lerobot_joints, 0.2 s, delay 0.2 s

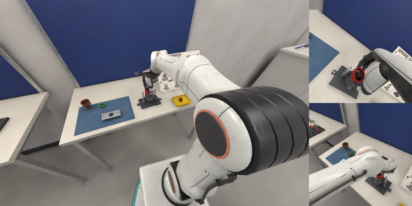R joints 1 -5 112 -4 43 -22, 601 29 129, 0 0 -100, 99 10 0, 50, tips 21 28 177, 34 100 178, 8 100 178, -14 60 79, -31 60 72. Torso joints 364. Camera 19 136 592, 68 -17 -72, -25 -97 0
{"j1.pos": 0.9, "j2.pos": -5.4, "j3.pos": 112.0, "j4.pos": -4.2, "j5.pos": 42.9, "j6.pos": -22.2, "grip.pos": 37, "thumb_x.pos": 21.1, "thumb_y.pos": 28.3, "thumb_z.pos": 176.6, "index_x.pos": 33.8, "index_y.pos": 100.0, "index_z.pos": 178.3, "middle_x.pos": 8.4, "middle_y.pos": 99.7, "middle_z.pos": 177.5, "ring_x.pos": -14.0, "ring_y.pos": 60.0, "ring_z.pos": 79.5, "little_x.pos": -31.2, "little_y.pos": 59.7, "little_z.pos": 72.2, "t1.pos": 363.7}

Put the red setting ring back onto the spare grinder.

{"j1.pos": 1.1, "j2.pos": -5.4, "j3.pos": 112.4, "j4.pos": -3.8, "j5.pos": 42.3, "j6.pos": -22.3, "grip.pos": 26, "thumb_x.pos": 23.1, "thumb_y.pos": 48.1, "thumb_z.pos": 173.0, "index_x.pos": 33.0, "index_y.pos": 87.4, "index_z.pos": 175.5, "middle_x.pos": 8.9, "middle_y.pos": 91.4, "middle_z.pos": 174.6, "ring_x.pos": -14.3, "ring_y.pos": 59.5, "ring_z.pos": 79.9, "little_x.pos": -30.7, "little_y.pos": 59.7, "little_z.pos": 72.2, "t1.pos": 363.7}
